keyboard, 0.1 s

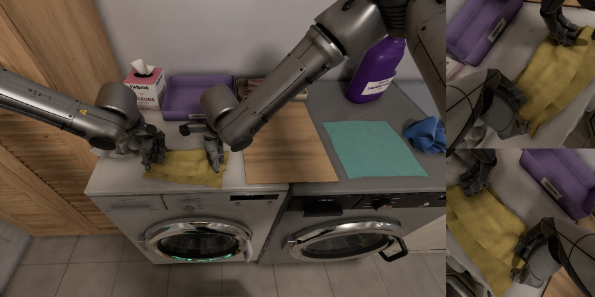R -25 526 394, 8 92 -38, -19 39 90, 30, tips 15 28 134, 25 73 135, 6 74 135, -11 75 131. L -214 526 401, -13 92 -37, -31 -39 -87, 31, tips 15 -27 134, 25 -74 136, 6 -74 135, -12 -75 131. Base. Head 0 49. Camera 551, 0 75 66, 100 0 0

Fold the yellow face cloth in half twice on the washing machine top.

R> d2 w4 q1 z4 L> q1 z2
